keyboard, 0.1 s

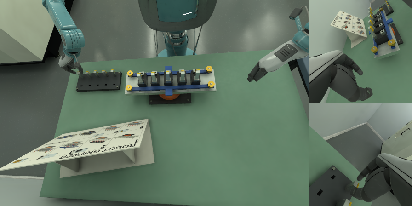R -474 606 427, 0 100 0, -100 0 1, 11, tips 15 28 124, 15 65 125, 7 44 75. L 298 505 283, 0 100 0, 88 0 48, 24, tips 16 -20 124, 15 -74 125, 6 -44 74. Base. Camera 678, -12 92 36, 99 13 0

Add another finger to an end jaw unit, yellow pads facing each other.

R> f3 x6 index 0 -1 0
